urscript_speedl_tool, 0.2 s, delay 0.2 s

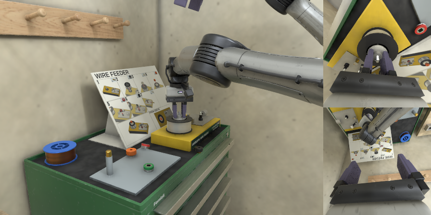R 83 -133 832, -29 94 18, -50 1 -87, 94. L 64 240 894, 1 100 0, -100 1 -6, 21. Base. Camera 351, 0 23 97, 100 1 0

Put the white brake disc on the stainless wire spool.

speedl(in_tool([0.000, 0.000, 0.000, 0.00, 0.00, 0.00]), a=5) # right
rq_move(0) # right
speedl(in_tool([0.000, 0.000, 0.000, 0.00, 0.00, 0.00]), a=5) # left
rq_move(131) # left
set_base([0.000, 0.000, 0.00])
